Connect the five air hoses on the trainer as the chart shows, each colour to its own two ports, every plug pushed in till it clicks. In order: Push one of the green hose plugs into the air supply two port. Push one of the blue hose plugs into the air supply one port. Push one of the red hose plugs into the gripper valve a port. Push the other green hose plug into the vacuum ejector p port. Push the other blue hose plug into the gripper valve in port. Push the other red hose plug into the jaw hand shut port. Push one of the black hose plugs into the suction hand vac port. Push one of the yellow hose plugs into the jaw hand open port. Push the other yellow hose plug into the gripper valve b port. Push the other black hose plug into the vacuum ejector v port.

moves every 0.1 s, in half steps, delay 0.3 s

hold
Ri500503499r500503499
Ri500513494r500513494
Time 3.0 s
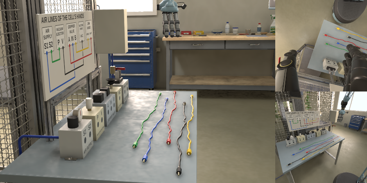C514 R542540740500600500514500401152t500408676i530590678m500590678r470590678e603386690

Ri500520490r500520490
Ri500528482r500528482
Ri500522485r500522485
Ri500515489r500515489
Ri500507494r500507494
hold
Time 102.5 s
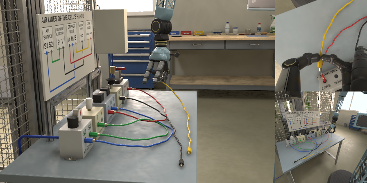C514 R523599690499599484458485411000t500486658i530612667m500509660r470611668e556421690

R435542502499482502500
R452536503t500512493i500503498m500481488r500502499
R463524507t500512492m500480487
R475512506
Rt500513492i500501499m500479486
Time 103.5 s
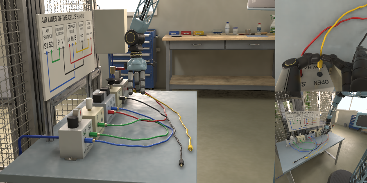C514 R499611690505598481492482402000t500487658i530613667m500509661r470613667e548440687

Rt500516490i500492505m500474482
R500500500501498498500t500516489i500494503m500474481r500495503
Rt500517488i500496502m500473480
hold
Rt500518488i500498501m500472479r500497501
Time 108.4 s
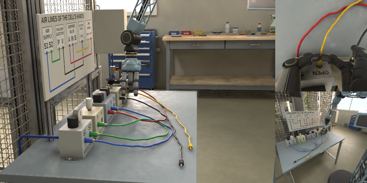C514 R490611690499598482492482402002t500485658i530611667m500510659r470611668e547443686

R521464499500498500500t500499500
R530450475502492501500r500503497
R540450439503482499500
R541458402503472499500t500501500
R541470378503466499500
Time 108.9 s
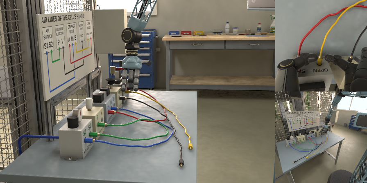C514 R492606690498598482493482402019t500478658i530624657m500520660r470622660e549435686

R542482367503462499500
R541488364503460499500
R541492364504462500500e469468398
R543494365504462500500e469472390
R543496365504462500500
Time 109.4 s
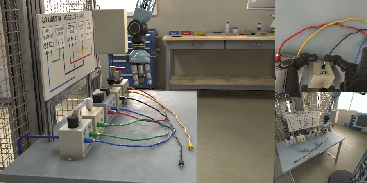C514 R503598663502599485520485403018t500478658i530625657m500520660r470622660e545421671

R542498367503462499500
R542500367503462499500
R542500367504462502500
R543500365504462502500
R543498365504462502500
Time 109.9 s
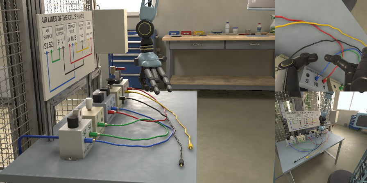C514 R514597629506599490551488415018t500479658i530625657m500520660r470622660e539416642

R542500367504462502500
R542500367503460504500
R545504366501462503500
R545506366501462503500
R544510368501462503500
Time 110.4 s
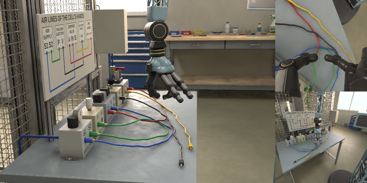C514 R525597595507600495577492437018t500479658i530625657m500520660r470622660e539414608

R542516367503462504500e540514357
R541526369503462504500e543526361
R541536373501464503500e545536371
R537540387500468504500e541540391
R532542407500472504500e537542409
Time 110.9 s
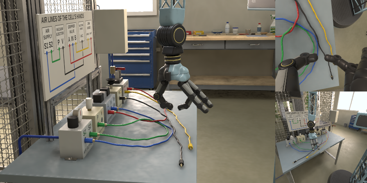C514 R536600561505600499594495466018t500479658i530625657m500520660r470622660e547417573

R521530433498480504500e529532436
R514520458499488502500e520520459
R507508481
hold
hold
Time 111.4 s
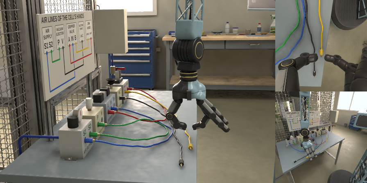C514 R543609537503600500599497490018t500479658i530625657m500520660r470622660e556426553

hold
hold
R499512511
R500526522
R501542530
R501546525
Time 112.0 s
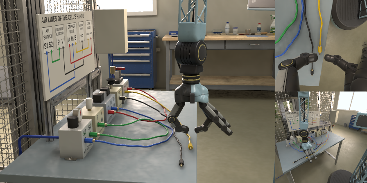C514 R544610536502600500600498491018t500479658i530625657m500520660r470622660e556427552

R504542515
R505530507
R515518501500494500500
R521510499500490500500
R510510498500492500500
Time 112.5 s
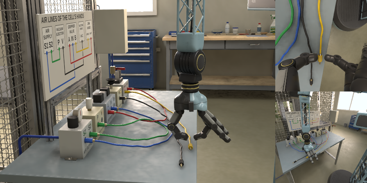C514 R545620541503600500600497491018t500479658i530625657m500520660r470622660e553436552

R495512502500496500500
R489508504
hold
hold
hold
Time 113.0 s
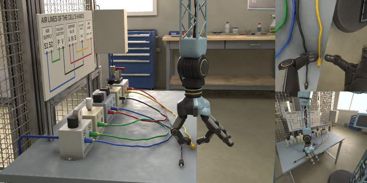C514 R546623541503600500600497496018t500479658i530625657m500520660r470622660e553438551

R498500499
hold
hold
hold
Rt500503500m500497500r500503497
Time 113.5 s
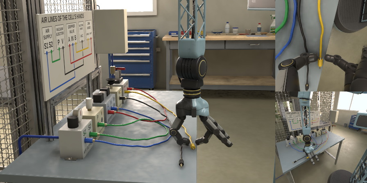C514 R546623541503600500600497496018t500479658i530625657m500520660r470622660e553438551

Rt500504500m500496500
Rt500504500m500496500
Rt500504500m500496500
Rt500503500m500496500
Rt500503500m500496500
Rt500504500m500496500
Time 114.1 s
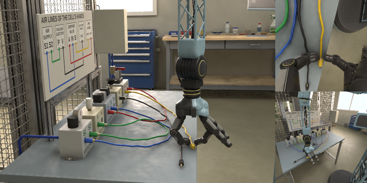C514 R546623541503600500600497496010t500483658i530625657m500516660r470621660e553438551

Rt500504500m500496500
Rt500504500m500496500
Rt500502498i500499501m500496497r500503497
R500488500i500496503m500495497r500501499
R500470500t500504497i500494505m500493496r500500499
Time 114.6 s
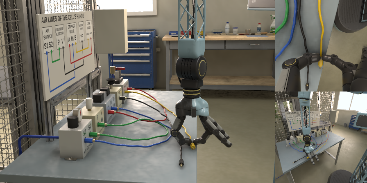C514 R546623541503600500600497496001t500486658i530625657m500511660r470621660e553438551

R494448513500506500500i500493505m500492497r500499500
R483434536500518496500t500505498i500495504m500492496
R468428562500532491500t500505497i500496504m500491495r500502498
R454428587501546489500t500506497i500497503m500491495r500503497e459438613
R445436600499554488500i500496503m500490494r500504497e461444623
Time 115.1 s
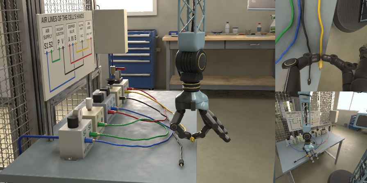C514 R544614544503600500600497491000t500486658i530617662m500510660r470615665e552430556

R444446606498556486500t500507496i500499500m500489494r500504497e462458630
R443460610496558485500i500499500m500488493r500504497e463474633
R440474611494558486500t500508496i500498501e466486630
R441484609493558488500
R443492608492556489500t500509495i500497502m500486492r500499501
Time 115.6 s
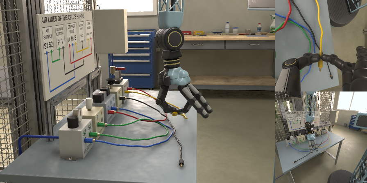C514 R532599568512599495585487448000t500487658i530614665m500510660r470617664e542417586

R443498608493556492500
R442504612491556491500t500510494i500497502m500484490
R442508612488558492500
R442514616488560492500e498534639
R440520620487562494500t500511493i500498502m500482489r500498501e504540635
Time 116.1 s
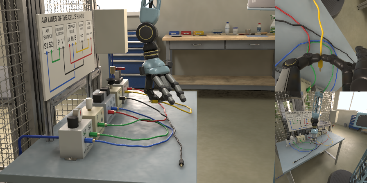C514 R517597595515597482547476415000t500487658i530611667m500510660r470617664e536418620

R437528612488558497500e507548628
R439536595489548499500t500512493i500497502m500481488r500498501e506556607
R442542570491534500500t500512492m500480487r500495503
R446542538t500513492r500493504
R451538514i500498501m500479486r500493505
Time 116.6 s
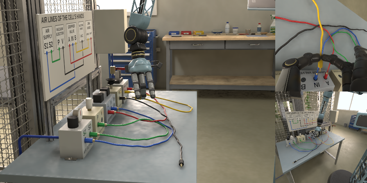C514 R501603623507594466499466406000t500487658i530608670m500510660r470614665e536429652

R461526503t500514491i500498501m500478485r500494504
R471516504
Rt500515490i500498501m500477484
Ri500498501m500476484r500498501
R501500498502502501500
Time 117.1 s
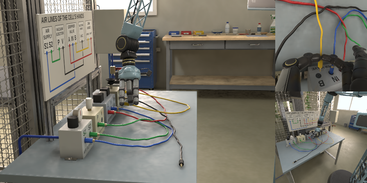C514 R489611628505593464493464407000t500487658i530605671m500510660r470606671e534441655

Rt500516489i500497501m500475482r500497501
hold
Rt500517489i500497501m500473481r500497501
hold
Rt500518488i500498501m500472480r500498501
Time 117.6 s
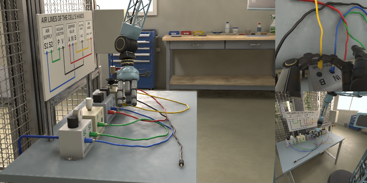C514 R489611628504593464492465407000t500487658i530601673m500510660r470602673e534441655

R496502500i500498501m500471479r500498501
R484510501t500519487i500498502m500471478r500497502
R474514503
R474510503t500520486i500498501m500469476r500497501
R479502503
R486500502i500498501r500498501
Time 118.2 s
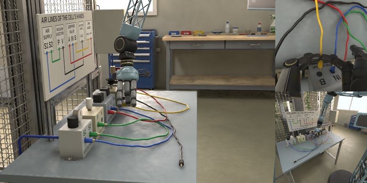C514 R487612629504593464492465407000t500488658i530599674m500510661r470599674e533443654

R489500504499500502500
R490496502498502504500
R492490503499502506500
R490484502502502510500t500520485i500498500m500468475r500499500
R491484500502504510500
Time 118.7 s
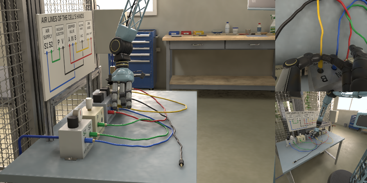C514 R483613629504593464492464407000t500488658i530596676m500510661r470596676e533445654

R491486500
R492488503500502504500
hold
hold
hold
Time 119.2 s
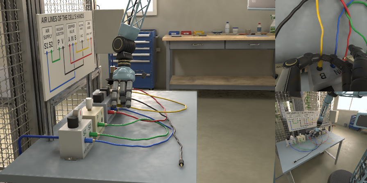C514 R482611629499593464492464407000t500488659i530594676m500510661r470595676e534442656

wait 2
R489494504
R485492504
R480492506
R477492507
R474492508e498498490
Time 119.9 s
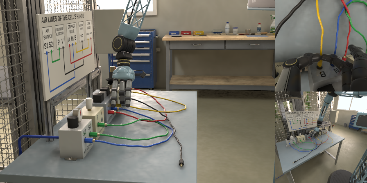C514 R482611629498593464492464407000t500488659i530594676m500510661r470595676e534442656

R473490509
Rt500522484m500468474
hold
hold
hold
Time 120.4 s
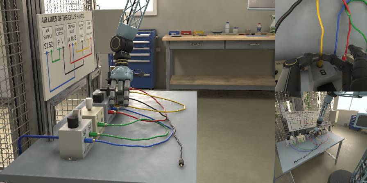C514 R480611629499593464492464407000t500488659i530594676m500510661r470595676e534443655

hold
R489496504
R497500501
R502500501
R503500499
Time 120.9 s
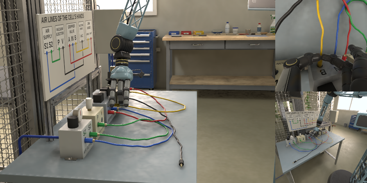C514 R480611629499593464492464407000t500488660i530594676m500510662r470595676e534443655

R503498499
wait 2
R497498501t500519485i500503499m500470477r500503499
R495498502t500508492i500515493m500484487r500514493
Rt500495497i500524486m500502496r500518490
Rt500491499i500521487m500510499r500522486
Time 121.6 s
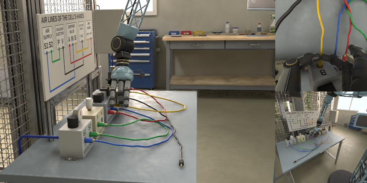C514 R480611629498593464492464407000t500488660i530594676m500510662r470595676e534443655

R497498501t500490499i500516489m500511500r500519487
R502496501i500510492m500510501r500512491
R513482504t500497500m500503500r500506495
R522464504500498500500
R535452479503488499500
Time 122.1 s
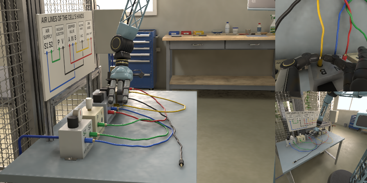C514 R480611629497593464492464407015t500480658i530621661m500518660r470621660e534443656

R541450442504476500500r500501499
R545458402509466500500e494442415
R547470379511460501500e489450384
R549480366511456501500
R547486365511454501500
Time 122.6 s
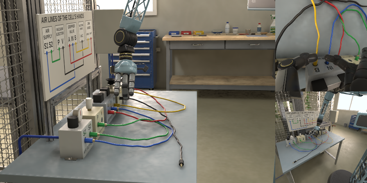C514 R487601623500594466502466406019t500478658i530624657m500520660r470624657e536430649

R549490366511454501500
R550494364510454503500e506482359
R550496364509454504500e513486358
R550498364509454504500
R549498366509454504500
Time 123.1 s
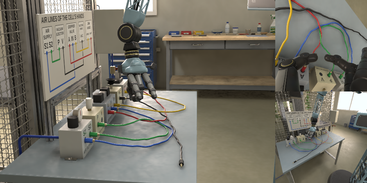C514 R500597590510597477539475411018t500478658i530624657m500520660r470625657e535422617

R551500367508454506500
R551502367507456508500
R551506367507456508500e550504360
R549510366507456508500e556512361
R549516366505454509500e561518369
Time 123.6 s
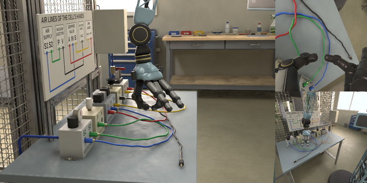C514 R512597556512599489573483433018t500478658i530624657m500520660r470625657e542421583

R551526371505456509500e560530380
R549534375504458511500e561538387
R543540388502462510500e556544403
R537542405501468507500
R526532433502476505500
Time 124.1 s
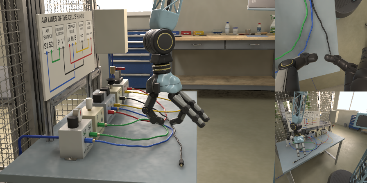C514 R525601523508600498594492466018t500478658i530624657m500520660r470625657e557426551

R516520457500484504500
R508510479
R503504495
hold
hold
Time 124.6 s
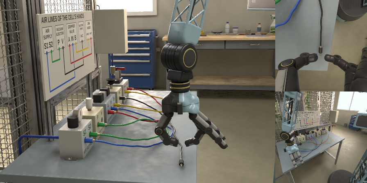C514 R532609504503600500599497488018t500478658i530624657m500520660r470625657e565435537

hold
R500510509
R500522518
R501536525
R500544527
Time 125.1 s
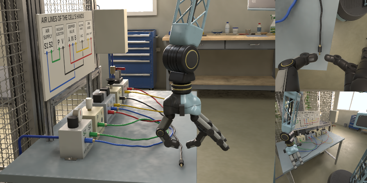C514 R532610504503600500599497488018t500478658i530624657m500520660r470625657e565435538

R501546521
R499538511
R500528504
R501520503
R500512500
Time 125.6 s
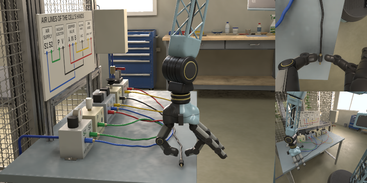C514 R532620509503600500599497488018t500478658i530624657m500520660r470625657e561443539

hold
hold
R502498501
hold
hold
hold
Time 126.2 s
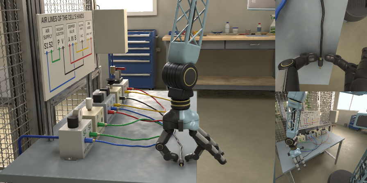C514 R532623509503600500599497488018t500478658i530624657m500520660r470625657e561446539

Rt500503500m500497500
Rt500505500m500495500
hold
Rt500504500m500495500
Rt500504500m500495500
Rm500495500
Rt500504500m500495500
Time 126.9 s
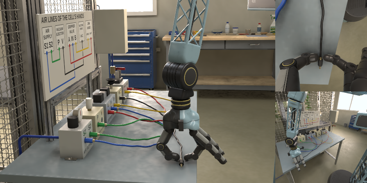C514 R533623510503600500599497488010t500482658i530624657m500515660r470625657e561446539

Rt500504500m500495500
Rt500500499m500499499
Rt500503498i500498502m500494497r500497502
R500490500i500496504r500495504
R500472500t500504498i500495504r500495504
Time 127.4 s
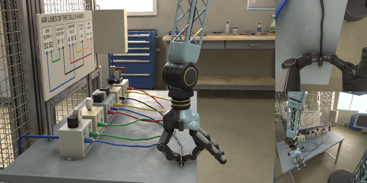C514 R533623510503600500599497488001t500486659i530624657m500510661r470625657e561446539

R500446500m500493497r500497503
R499426502t500505497i500498502m500493496r500496503
R490416515500510500500i500496503m500492495r500496504e511422514
R476414540501526498500
R459428567503544495500t500506497i500499501m500491495r500496503
